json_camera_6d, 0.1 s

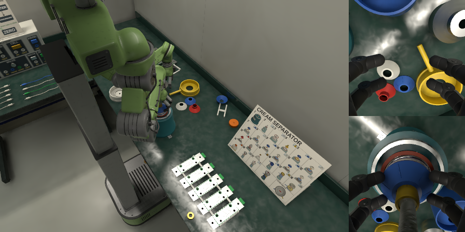R -83 -48 1289, 2 64 77, -96 -20 19, 56, tips 19 -36 136, 18 37 137, -18 36 137, -18 -37 136. L -39 -213 1464, 2 64 77, 10 -76 64, 57, tips 18 36 137, 18 -37 137, -18 -37 137, -18 37 137. Base. Camera 1919, -2 -64 -77
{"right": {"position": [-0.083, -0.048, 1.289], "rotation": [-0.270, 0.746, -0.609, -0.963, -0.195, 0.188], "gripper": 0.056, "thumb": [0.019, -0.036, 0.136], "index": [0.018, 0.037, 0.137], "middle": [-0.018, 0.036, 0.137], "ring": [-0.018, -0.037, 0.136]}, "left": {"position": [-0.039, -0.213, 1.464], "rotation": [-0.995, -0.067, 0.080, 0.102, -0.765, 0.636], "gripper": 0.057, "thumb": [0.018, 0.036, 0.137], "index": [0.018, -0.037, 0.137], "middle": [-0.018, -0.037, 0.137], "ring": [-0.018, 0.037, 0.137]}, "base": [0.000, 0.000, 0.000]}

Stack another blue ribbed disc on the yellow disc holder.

{"right": {"position": [-0.083, -0.046, 1.293], "rotation": [-0.271, 0.747, -0.608, -0.962, -0.196, 0.188], "gripper": 0.041, "thumb": [0.019, -0.031, 0.135], "index": [0.018, 0.027, 0.134], "middle": [-0.018, 0.027, 0.135], "ring": [-0.018, -0.027, 0.134]}, "left": {"position": [-0.039, -0.213, 1.464], "rotation": [-0.995, -0.067, 0.079, 0.102, -0.765, 0.636], "gripper": 0.057, "thumb": [0.018, 0.037, 0.137], "index": [0.018, -0.037, 0.137], "middle": [-0.018, -0.037, 0.136], "ring": [-0.018, 0.037, 0.137]}, "base": [0.000, 0.000, 0.000]}
